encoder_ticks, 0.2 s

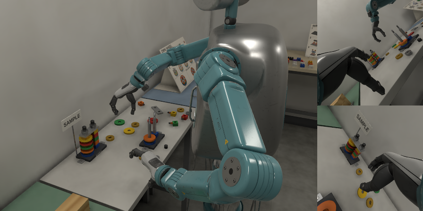R joints 70 22 -83 109 33 -82 70, 465 -15 149, -1 -1 -100, 97 25 -1, 56, tips 15 12 124, 21 83 126, 4 83 125. L joints -52 60 -7 125 53 24 -21, 274 250 82, 55 -33 -77, -66 40 -64, 96, tips 15 12 123, 21 -106 124, 4 -106 125. Torso joints 354. Base. Camera -36 970 710, 30 -85 -44, -94 -33 0
2841,2302,1108,3293,2418,1109,2849,56,15,12,124,21,83,126,4,83,125,1455,2731,1972,3468,2646,2323,1804,96,15,12,123,21,-106,124,4,-106,125,354,0,0,2048

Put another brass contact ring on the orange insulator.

2838,2271,1094,3169,2408,1199,2811,53,15,14,124,21,81,126,4,82,125,1453,2731,1974,3470,2647,2322,1803,96,15,12,123,21,-106,124,4,-106,125,353,0,0,2048
